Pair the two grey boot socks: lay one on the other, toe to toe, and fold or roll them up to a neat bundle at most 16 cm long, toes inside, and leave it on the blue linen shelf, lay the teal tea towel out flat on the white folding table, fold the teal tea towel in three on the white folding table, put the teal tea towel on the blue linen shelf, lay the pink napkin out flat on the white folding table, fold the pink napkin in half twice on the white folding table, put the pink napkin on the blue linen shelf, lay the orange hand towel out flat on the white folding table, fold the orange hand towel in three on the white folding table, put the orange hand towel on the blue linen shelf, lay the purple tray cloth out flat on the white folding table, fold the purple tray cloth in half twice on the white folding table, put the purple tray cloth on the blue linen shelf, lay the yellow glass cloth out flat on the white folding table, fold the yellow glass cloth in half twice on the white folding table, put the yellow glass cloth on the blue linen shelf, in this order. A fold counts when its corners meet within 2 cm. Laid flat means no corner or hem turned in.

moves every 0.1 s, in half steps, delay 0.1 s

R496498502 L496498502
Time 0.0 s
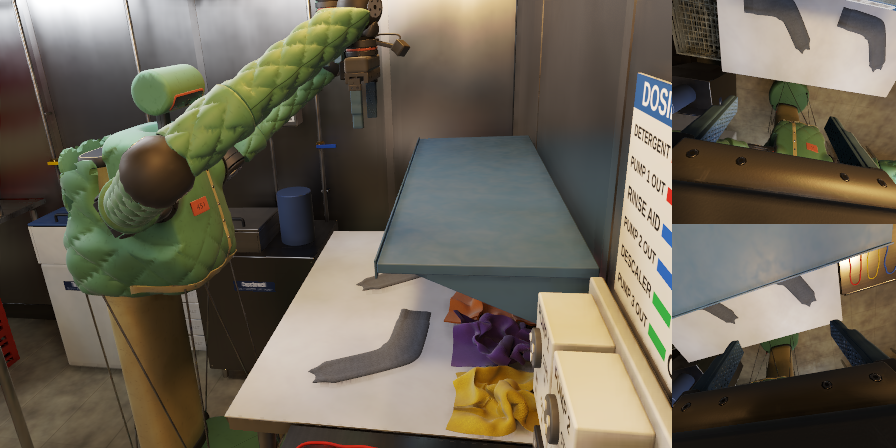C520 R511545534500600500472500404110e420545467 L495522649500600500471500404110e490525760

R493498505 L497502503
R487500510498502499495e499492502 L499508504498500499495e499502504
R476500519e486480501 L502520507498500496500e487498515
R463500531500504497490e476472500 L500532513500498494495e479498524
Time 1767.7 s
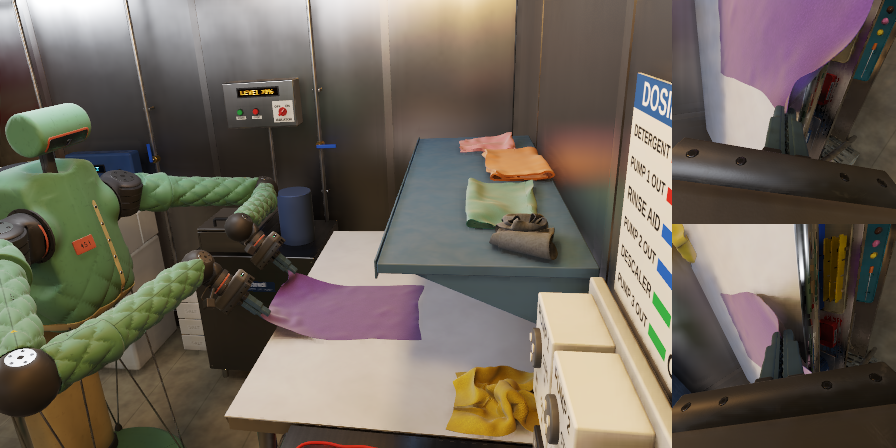C520 R442669565575566491435575507002e347633457 L455669627572566477437575519002e416642765

R494436500501500508500e512458502 L496432505502500507500
R497434500501500508500 L499434502502500507500
R497434500501500508500 L497436500503498508500
R497436500502500510500 L498438499503500508500
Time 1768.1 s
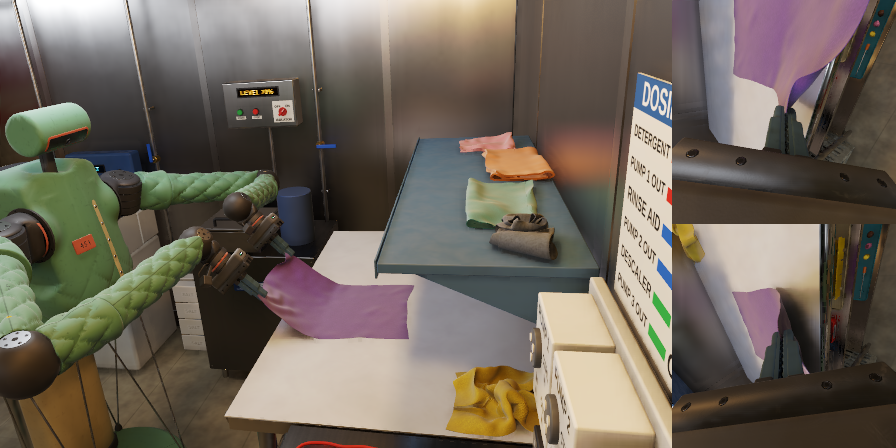C520 R441655565571570492430571508002e349623457 L454655628568570478433571520002e418635764

R496434499502500510500 L498438499503500508500
R496444499502500510500 L497446500503500508500
R498458499501500508500 L500456500502500510500
R508468497499500510500 L510466498504500511500e513480485
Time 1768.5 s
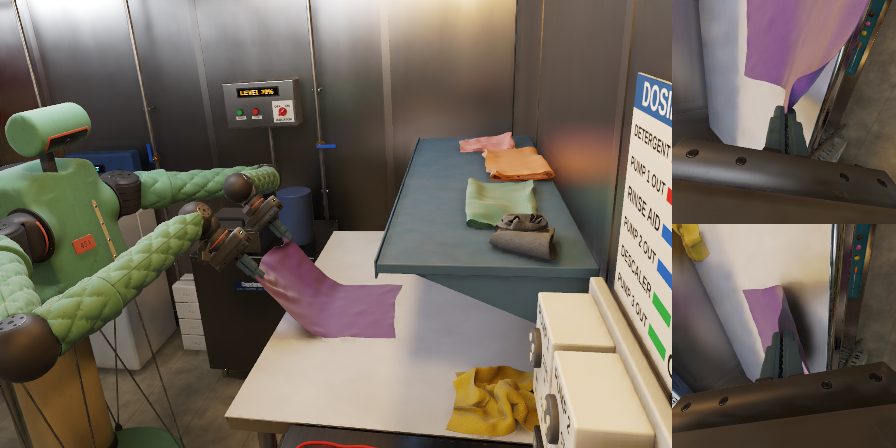C520 R441642565566575493425566509002e350616457 L454643628564575480429567522002e421629761

R518478494501500511500e518484510 L516478493504500511500
R522484493502500510500 L521484491503500508500
R519486493502500507500 L518490491502500507500
R508492497 L510494495
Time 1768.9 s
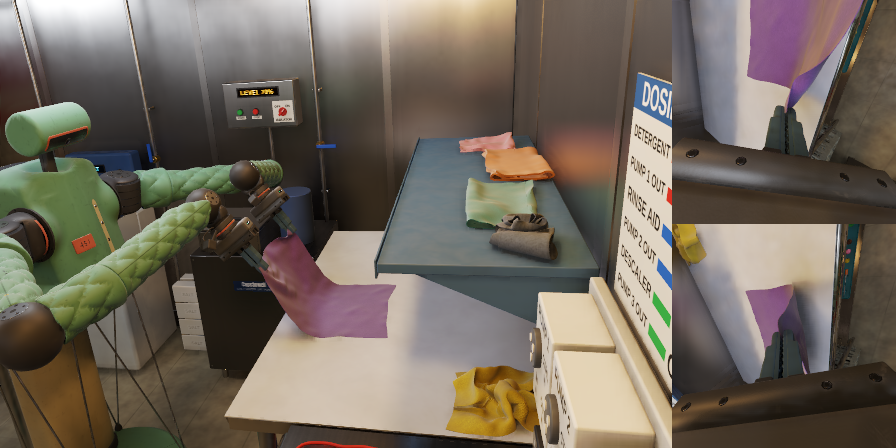C520 R445637564560580493421560509002e353611459 L458637627558580482424560523002e424624758

hold
R496498499
hold
hold
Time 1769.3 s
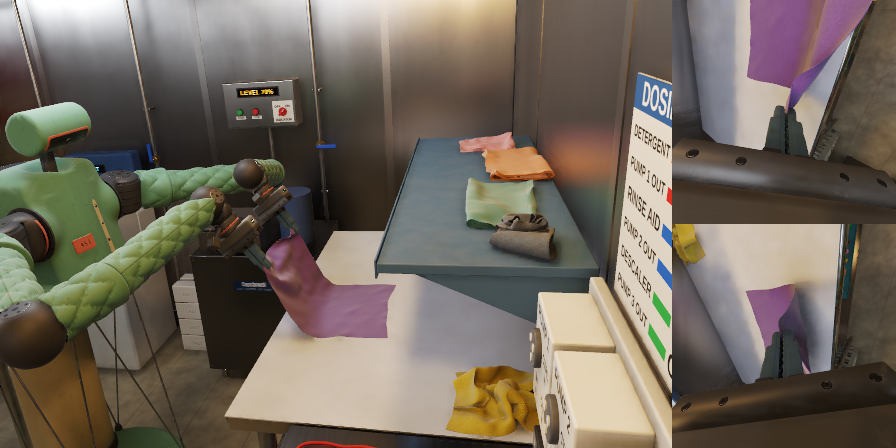C520 R446637564559581494420559509002e353611459 L459637626556581482423559523002e424624758

hold
R498498499 L498498499
R498498499 L498498499
L497498497
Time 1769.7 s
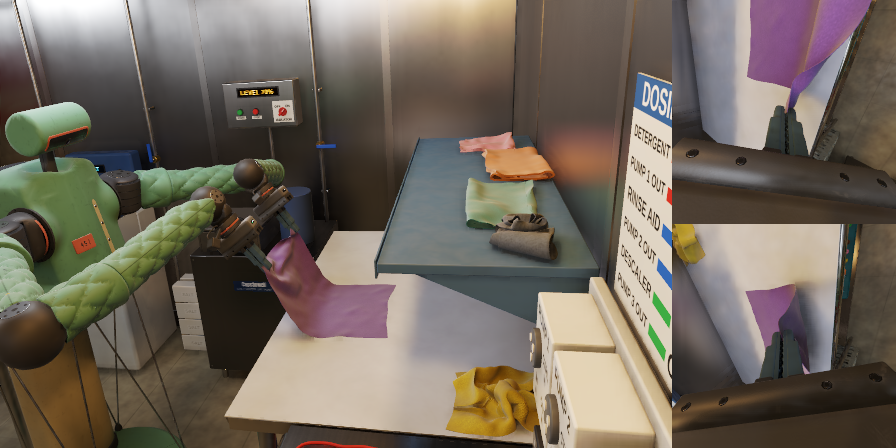C520 R446637564559581494420559509002e353611459 L459637626556581482423559523002e424624758

hold
hold
hold
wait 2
R504500498499500502500 L503496500
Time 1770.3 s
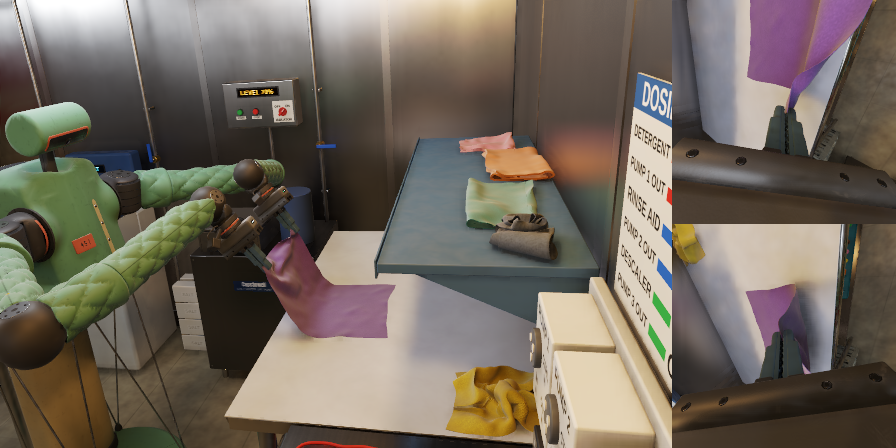C520 R446637564559581494420559509002e353611459 L459637626556581482423559523002e424624757

R513502498500500503500 L508496499502498501500
R524502497500498503500 L517500496
R535502493500498503500 L524502494502498504500
R539502491500498503500 L528502495502496504500
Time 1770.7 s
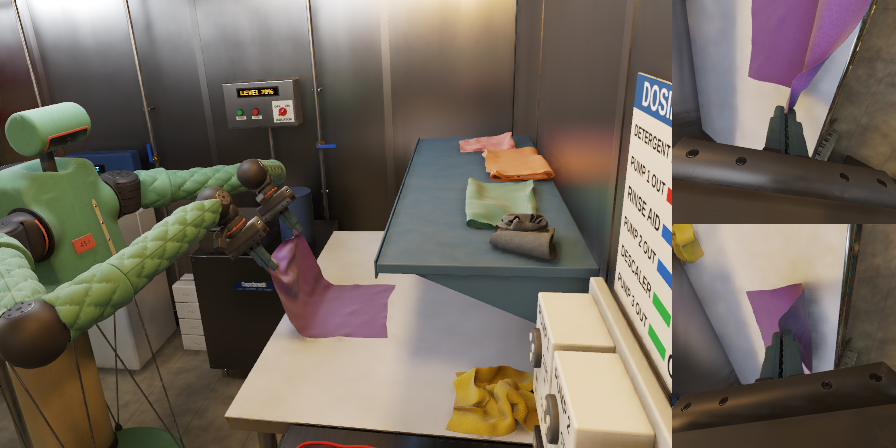C520 R451638563557582494419557508002e354612460 L463638626556581483422558523002e425624756

R542502491500496503500 L531500495
R542502491500496503500 L529502493502496501500
R543504492500498503500 L531504492500496503500
R543508492500498503500 L536506491500496503500
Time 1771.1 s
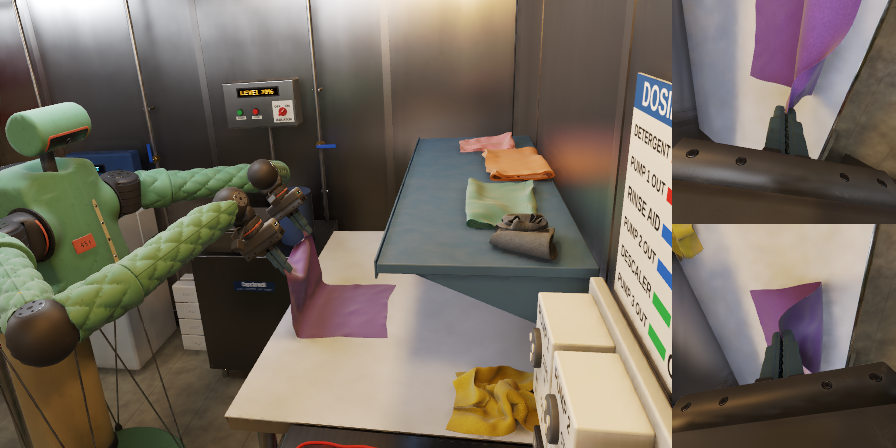C520 R460639561555583495417555506002e357612462 L470639625554583486420556521002e426625754

R543510492500498503500 L543508492500496503500
R543510492 L547510491502498504500
R543510492500498503500e523504517 L546508489502498501500
R542512494 L543508489502496501500e514506475
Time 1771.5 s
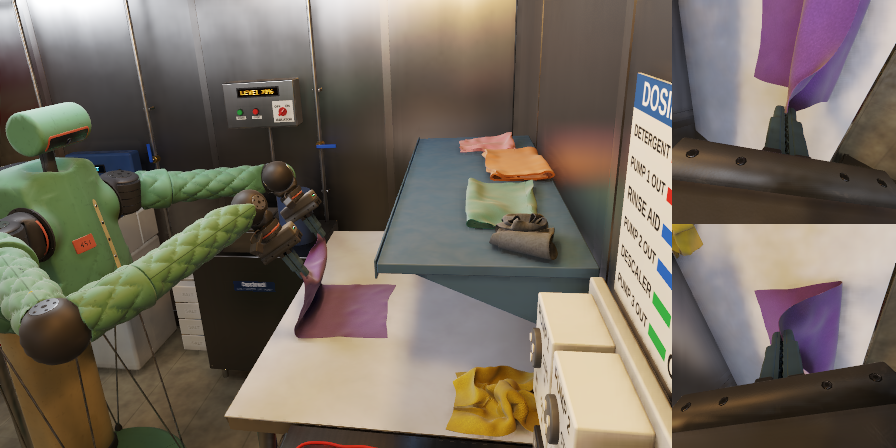C520 R471642560553584496416553506002e361614465 L480641623552585487418553520002e428626750

R542510494500498503500 L541510493500496503500
R539512494 L538510493500498503500
R539518494500498503500 L538518493
R539518491500498503500 L538518493500498503500
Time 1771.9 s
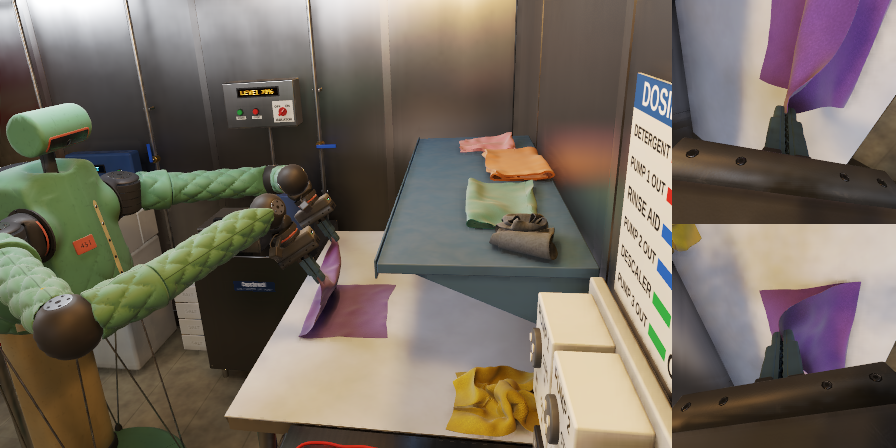C520 R480646559551586497414551505002e365614469 L489645621550586489416552518002e430627746

R538520490500498503500 L535520496
R535524490500500503500 L534524494502500504500
R532526493502500504500 L532524493502500504500
R532528493500500506500 L532526490502500504500
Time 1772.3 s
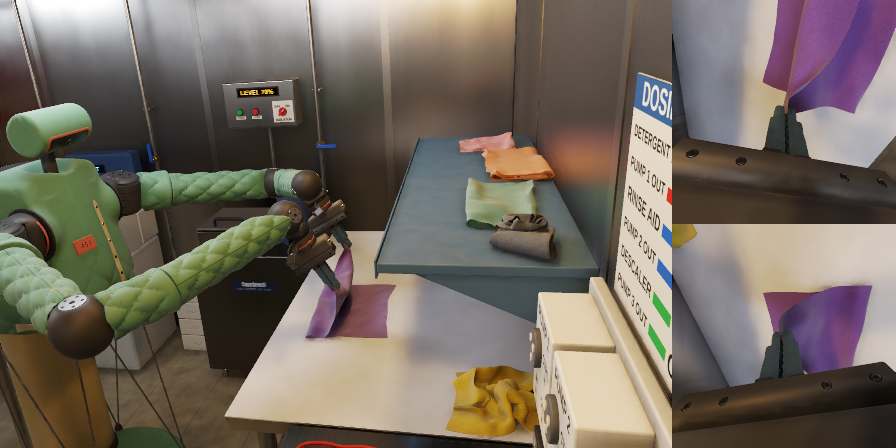C520 R489651557549587497413549504002e369616472 L498650620548587490415549518002e431629743

R531528492 L532526490500500503500
R528526492500500503500 L529526491500500503500
R525528492 L526526491
R524530494 L525528492502500501500e508512475
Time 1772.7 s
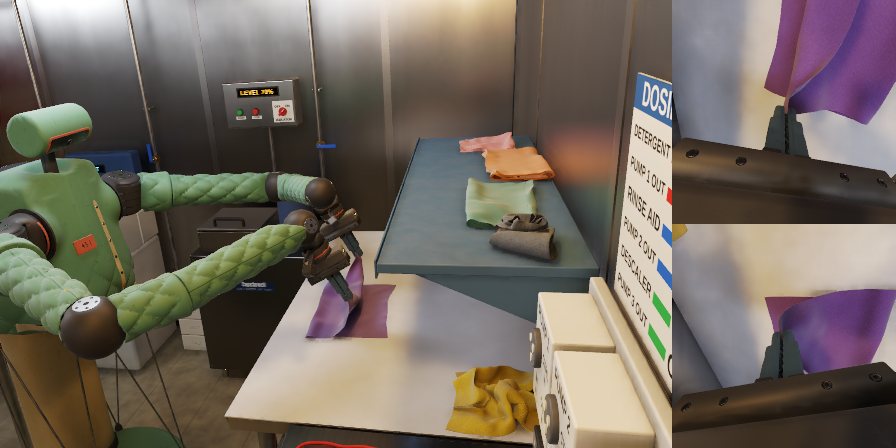C520 R496658555546589498411546504002e373619476 L505657618545589490413546518002e433631739

R520530496499500502500 L522528495
R515522497 L515522497
R510514498 L510516498499500502500
R504504498 L506504500
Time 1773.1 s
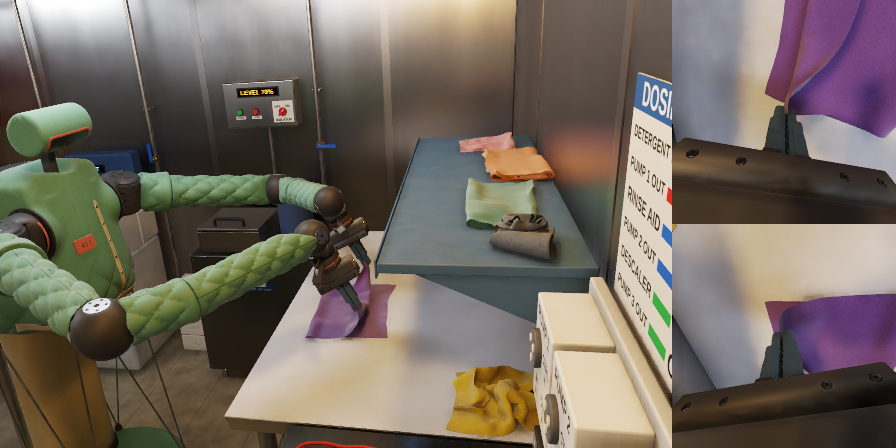C520 R501665555545589497411545504002e375622479 L510663618545589491413546519002e434633737

hold
hold
hold
R497498497502500501500
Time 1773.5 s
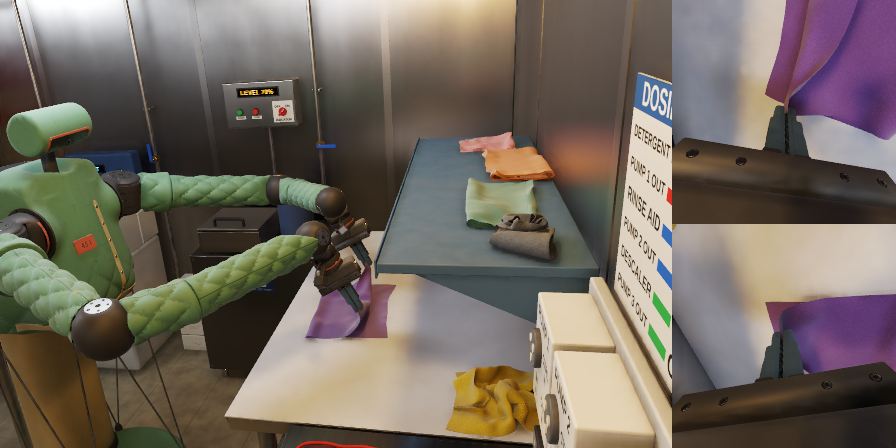C520 R501665555545589497411545504002e375622479 L511664618544589490413545518002e434634736

hold
L496496499
hold
hold
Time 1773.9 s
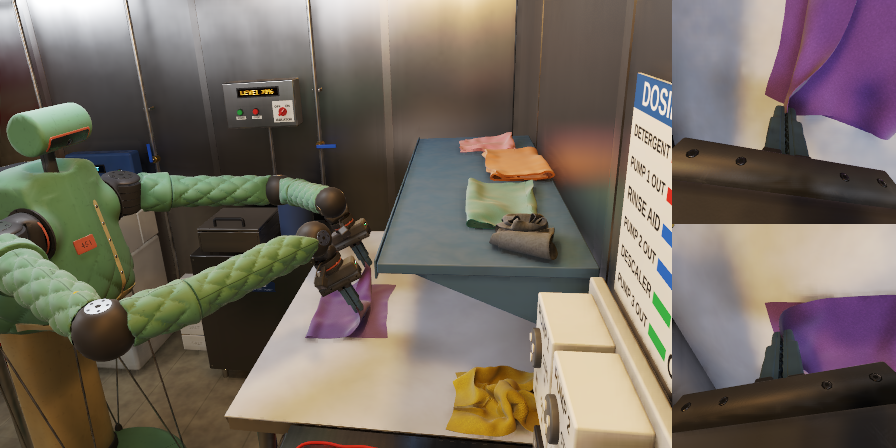C520 R502665555545589498411545504002e375622479 L511664618544589490413545518002e434634737

L497496497
hold
R498496499 L498496499
R502494501 L499498502
R506492502 L502498501
R510492503 L502498501
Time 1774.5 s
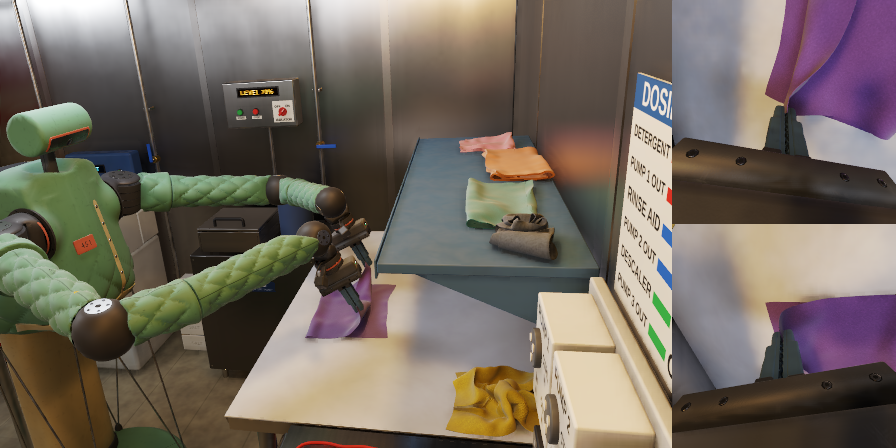C520 R502665555545589498411545504002e376622480 L511664618544589490413545518002e434634737

R512492502 L504498501
R513492500501498498500 L504498501
R511496499 L504500501
R507502498 L506504500
